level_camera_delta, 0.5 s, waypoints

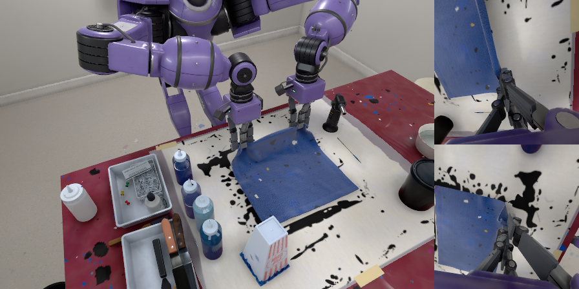R 60 620 598, 5 99 -11, -39 12 91, 0. L 255 621 682, 4 99 -11, -39 11 91, 0. Camera 708, -2 72 69, 100 3 0

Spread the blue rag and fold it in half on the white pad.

R480552541519500508501 L483553542519500508500
